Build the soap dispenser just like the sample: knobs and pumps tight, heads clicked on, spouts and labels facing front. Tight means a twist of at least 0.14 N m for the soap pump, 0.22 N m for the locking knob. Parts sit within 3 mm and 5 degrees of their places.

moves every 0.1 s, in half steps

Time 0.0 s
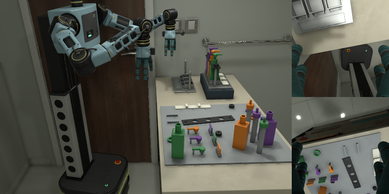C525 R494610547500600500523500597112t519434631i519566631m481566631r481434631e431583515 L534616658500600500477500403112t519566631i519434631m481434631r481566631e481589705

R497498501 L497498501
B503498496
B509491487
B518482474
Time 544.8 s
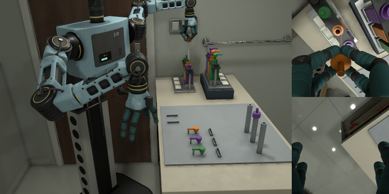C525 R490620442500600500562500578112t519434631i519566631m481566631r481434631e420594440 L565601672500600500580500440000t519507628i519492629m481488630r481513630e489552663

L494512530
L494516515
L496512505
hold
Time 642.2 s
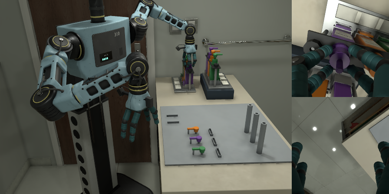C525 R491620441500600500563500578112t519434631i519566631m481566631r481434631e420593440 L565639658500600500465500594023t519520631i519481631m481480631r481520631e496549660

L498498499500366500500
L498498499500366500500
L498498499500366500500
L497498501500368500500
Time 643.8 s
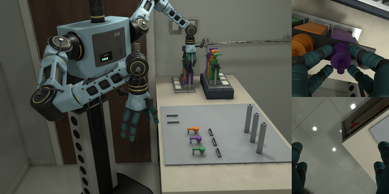C525 R491620441500600500563500578112t519434631i519566631m481566631r481434631e420593440 L565639658500600500532500405023t519520631i519481631m481480631r481520631e505536653

L498498499500402500500
L498498499500438500500
hold
hold
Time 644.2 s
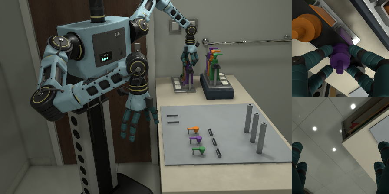C525 R491620441500600500563500578112t519434631i519566631m481566631r481434631e420593440 L565639658500600500570500428023t519520631i519481631m481480631r481520631e508534651

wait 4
L496500500
hold
hold
L498500499
hold
hold
hold
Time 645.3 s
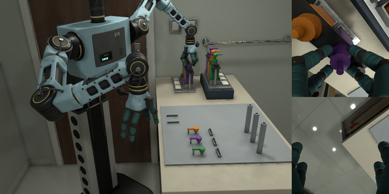C525 R491620441500600500563500578112t519434631i519566631m481566631r481434631e420593440 L565639658500600500570500428023t519520631i519481631m481480631r481520631e508534651

Lt500496501i500506500m500504501r500496501
hold
Lt500496500m500504500r500496500
Lt500494500i500506500m500505500r500494500
Lt500494500i500506500m500506500r500494500
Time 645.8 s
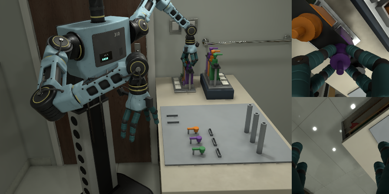C525 R491620441500600500563500578112t519434631i519566631m481566631r481434631e420593440 L565639658500600500570500428012t519515631i519487631m481484631r481516631e508534651

Li500506500m500501500r500499500
Lt500494499i500507499
Lt499498499i500506499m500503499r500497499
Lt499494497i500511495m500513495r500487495
Lt500490495i500517491m500519492r500480492
Li500517491m500519492
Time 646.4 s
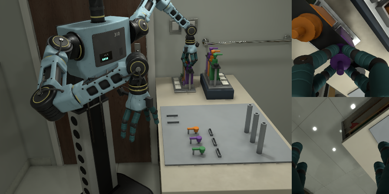C525 R491620441500600500563500578112t519434631i519566631m481566631r481434631e420593440 L565639658500600500570500428001t519509630i519492631m481487631r481513631e508534651

hold
Li500516492r500482492
Lr500481491
Lt499491496m500517492
Li500517491m500518492r500480491
hold
L496496500501512498500t499490495i500518490m500519491
L496498500501530498500i500519490r500479490
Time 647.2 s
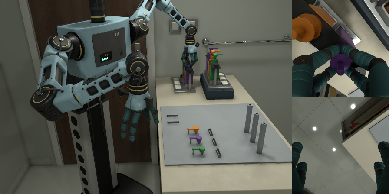C525 R491620441500600500563500578112t519434631i519566631m481566631r481434631e420593440 L565639658500600500569500427000t519508630i519492631m481488631r481513631e508534651

L497498501500556500500
L498498499500578500500t499489495m500520490
L498498499500596500500i500520489r500478489
L498500499501610498500t499488494i500521488m500522489r500476488
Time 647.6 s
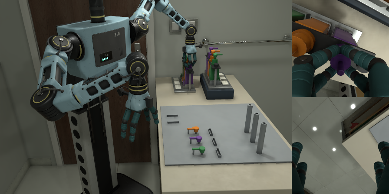C525 R491620441500600500563500578112t519434631i519566631m481566631r481434631e420593440 L565639658500600500528500404000t519507630i519492631m481488631r481512631e506536653

L498500499500620500500
L497500501500624500500r500477488
L497500501500620500500
L497500501500612500500
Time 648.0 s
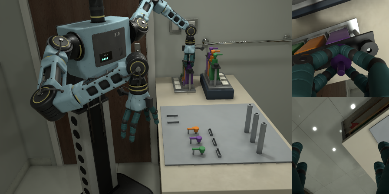C525 R491620441500600500563500578112t519434631i519566631m481566631r481434631e420593440 L565640658500600500459500409000t520506629i519493630m481489631r481512631e503539655

L496500500500600500500
L496500500498588499500
L497500501498574499500
L497500501498560499500
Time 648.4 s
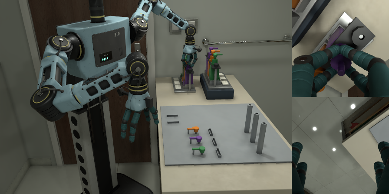C525 R491620441500600500563500578112t519434631i519566631m481566631r481434631e420593440 L565640658500600500423500437000t520505629i519493630m481489631r481512631e501542657

L497500501500546500500
L497500501501536498500
L498500499501528498500
L497500501500526500500
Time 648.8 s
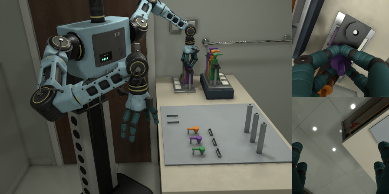C525 R491620441500600500563500578112t519434631i519566631m481566631r481434631e420593440 L565640658500600500410500457000t520505629i519493630m481489631r481512631e501542657

L497500501500524500500
L497500501500524500500
L497500501498524499500
L497500501498524499500
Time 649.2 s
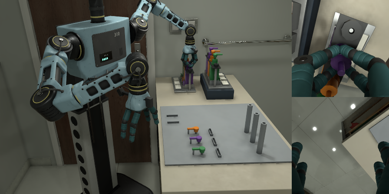C525 R491620441500600500563500578112t519434631i519566631m481566631r481434631e420593440 L565640658500600500404500472000t520505629i519493630m481490631r481512631e500543658

L497500501500524500500
L497500501500524500500
L497500501500520500500
L497500501500516500500
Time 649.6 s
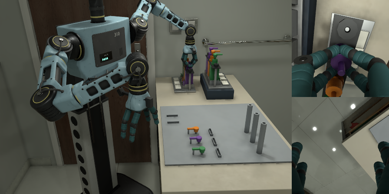C525 R491620441500600500563500578112t519434631i519566631m481566631r481434631e420593440 L565640658500600500401500484000t520505629i519493630m481490630r481512631e500544658

L497500501500512500500
L497500501500510500500
L497498501500498500500
hold
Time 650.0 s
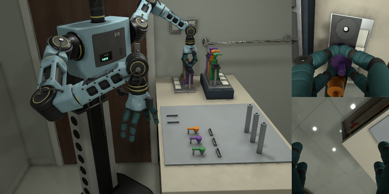C525 R491620441500600500563500578112t519434631i519566631m481566631r481434631e420593440 L565640658500600500401500487000t520505628i519493630m481490630r481513631e500544658

hold
hold
hold
L497498501500502500500
L497498501500506500500
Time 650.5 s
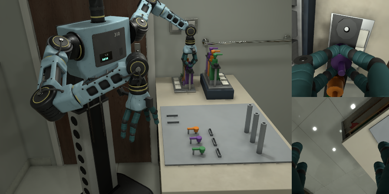C525 R491620441500600500563500578112t519434631i519566631m481566631r481434631e420593440 L565640658499600500401500486000t520505628i519493630m481490630r481513631e500544658

L497500501500508500500
L497500501498510499500
L497500501498510499500
L497500501500510500500
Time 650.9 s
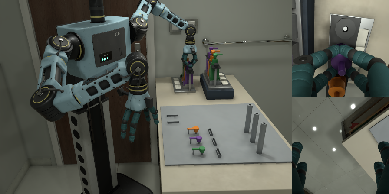C525 R491620441500600500563500578112t519434631i519566631m481566631r481434631e420593440 L565640658500600500400500491000t520505628i519493630m481491630r481513631e500544658

L497500501500510500500
L496500500500510500500
hold
hold
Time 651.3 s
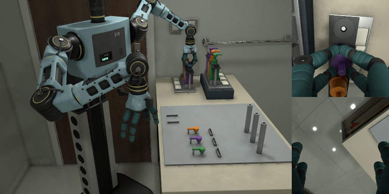C525 R491620441500600500563500578112t519434631i519566631m481566631r481434631e420593440 L565640658500600500400500496000t520504628i519493630m481491630r481513631e500544658

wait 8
Lt499494497i500518490m500516491r500479490
Lt499505500i500504496m500504496r500492495
Lt499519502i500486500m500487500r500509499
Lt499520503i500479501m500480501r500516500
L497498501t499526503i500477501m500479501r500517500
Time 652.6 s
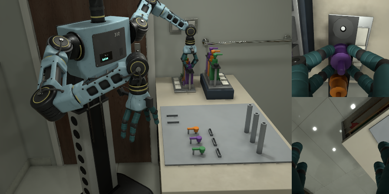C525 R491620441500600500563500578112t519434631i519566631m481566631r481434631e420593440 L565640658499600500400499496025t519521631i519480631m481479630r481522631e500544658

Lt499515501m500485501r500512501
Lt499506500i500494500m500494500r500505500
Lt499500500m500499500
Lt500498500i500501500r500499500
hold
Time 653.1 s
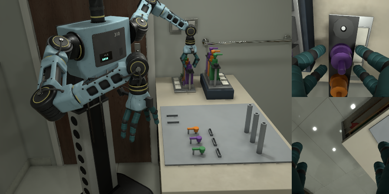C525 R491620441500600500563500578112t519434631i519566631m481566631r481434631e420593440 L565640658499600500400499496043t519530631i519470631m481470631r481529631e500544658

hold
L496486500
L496470500
L496446500501496498500
L498432495501490498500
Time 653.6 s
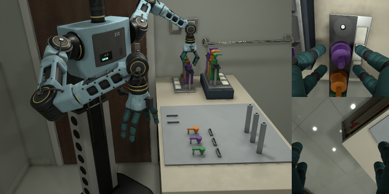C525 R491620441500600500563500578112t519434631i519566631m481566631r481434631e420593440 L565637658500600500400500496043t519529631i519470631m481470631r481529631e498543658

L499432470500480500500
L503446439500472500500
L506468410500468500500
L508488393500470500500
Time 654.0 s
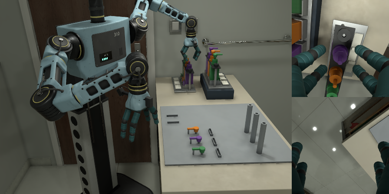C525 R491620441500600500563500578112t519434631i519566631m481566631r481434631e420593440 L566626650500600501402500482043t519529631i519470631m481470631r481529631e496538656

L507500384497470501500
L509504381498472499500
L509506381498472499500
L508510378498472499500
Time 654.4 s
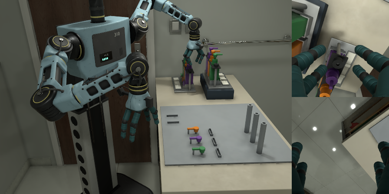C525 R491620441500600500563500578112t519434631i519566631m481566631r481434631e420593440 L568627630500600501406500466043t519529631i519470631m481470631r481529631e503537654

L507512380498470499500
L506516382498470499500
L502520382498470499500
L498522381498470499500
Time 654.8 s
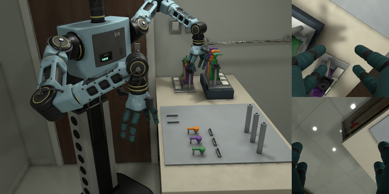C525 R491620441500600500563500578112t519434631i519566631m481566631r481434631e420593440 L569629610500600501413500450043t519529631i519470631m481470631r481529631e514542652

L494522379498470499500
L492520379498470499500
L493520381498468499500
L493522381499468497500
